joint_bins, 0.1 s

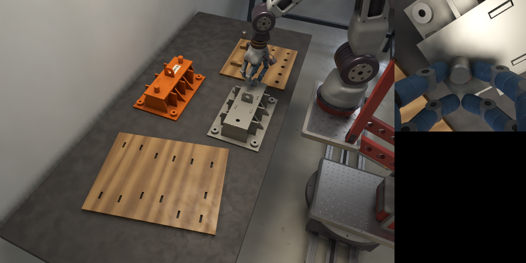R joints -19 6 133 0 40 -42, 634 115 114, 0 0 -100, 49 87 0, 22, tips 19 -19 147, 18 19 147, -18 9 143, -18 -8 143. Torso joints 380. Base. Camera 462 1039 840, 27 -60 -75, -91 -41 0

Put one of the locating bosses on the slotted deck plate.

128 124 126 128 134 128 70 128 127 128 128 128 128 128 131 129 128 124 129 128 128 128 128
